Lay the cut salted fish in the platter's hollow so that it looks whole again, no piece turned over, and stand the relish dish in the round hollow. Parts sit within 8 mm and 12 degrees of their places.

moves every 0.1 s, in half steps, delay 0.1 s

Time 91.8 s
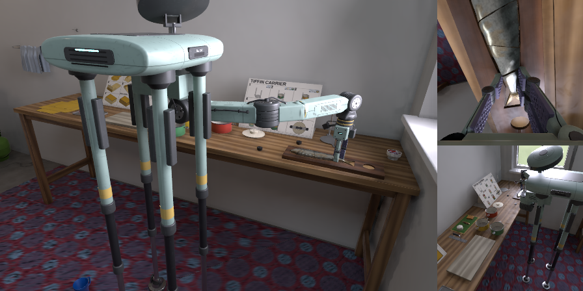C524 R632635518500600500561500580026e545580492

R498502500500500500523
hold
hold
R500502502
hold
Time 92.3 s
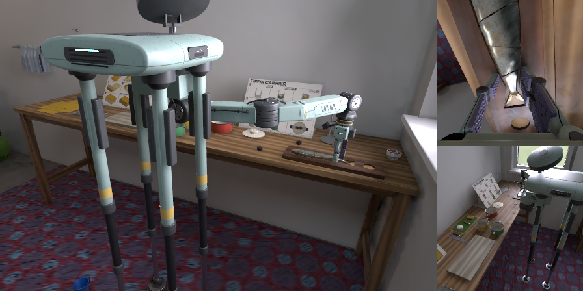C524 R632635518500600500560500580049e545580492

hold
R500500500
R500494500
R500486500
R502476500
R502466500
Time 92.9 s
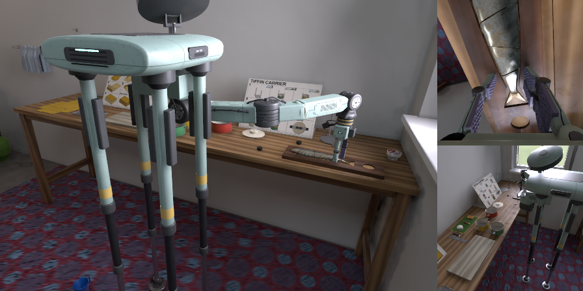C524 R632633518500600500561500580050e545579492

R502452500
R500446500
R498466500
hold
R500500500
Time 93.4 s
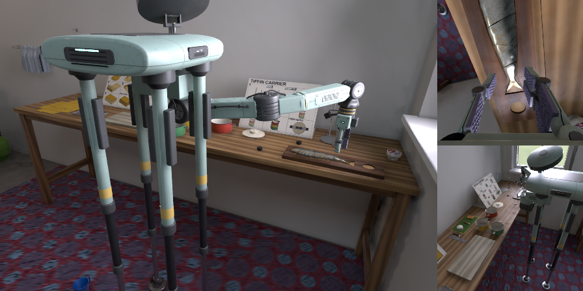C524 R632623518500600500560500580050e545574494

hold
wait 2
R498500502 B500498500
R494500502 B500497500
R494502502 B500496500
R492500504 B499496500
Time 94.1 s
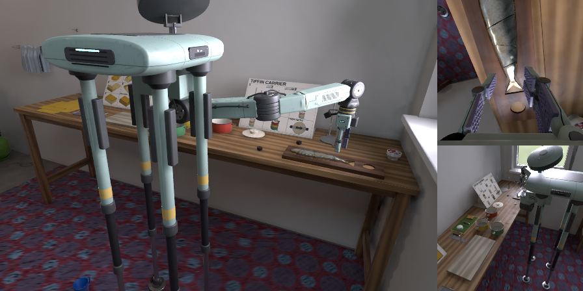C524 R632623518500600500561500580050e546574492

R490500507 B500495500
R488500505 B500493500
R486500507 B500492500
R484500507 B500492500
R482500507 B500491500
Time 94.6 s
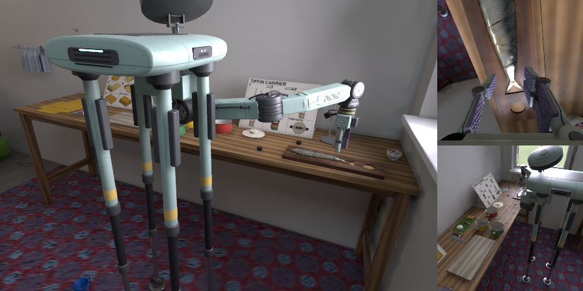C524 R632623518500600500560500580050e547574487

R482500509 B500490500
R480502509 B500489500
R478500509 B500488500
R477500511 B500488500
R477500511 B500487500
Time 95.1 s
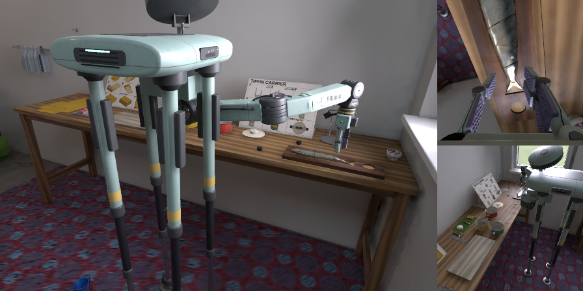C524 R632623518501600500560500580050e550573480

R477500511 B500486500
R475500511 B500486500
R473500511 B500486500
R473498513 B500485500
R473500513 B500484500
